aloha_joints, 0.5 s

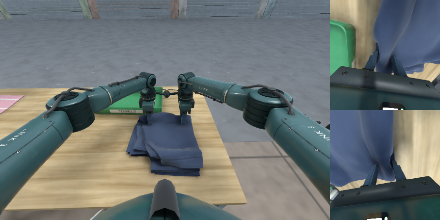R joints 80 7 -96 42 -87 84 -55, 579 -91 862, -12 0 -99, 99 0 -12, 40. L joints 78 4 -90 39 88 -86 -55, 581 73 863, -12 0 -99, -99 1 12, 40. Torso joints 411. Base. Head 0 42. Camera 113 0 1345, 74 0 -67, 0 -100 0
[1.366, 0.067, -1.576, 0.678, 1.529, -1.496, -0.966, 0.36, 1.403, 0.121, -1.682, 0.736, -1.512, 1.460, -0.953, 0.37, 0.411, 0.000, 0.000, 0.000, -0.001, 0.734]

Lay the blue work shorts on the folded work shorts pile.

[1.417, 0.103, -1.632, 0.763, 1.510, -1.391, -0.908, 0.36, 1.445, 0.160, -1.694, 0.828, -1.577, 1.367, -0.891, 0.37, 0.411, 0.000, 0.000, 0.000, -0.001, 0.735]
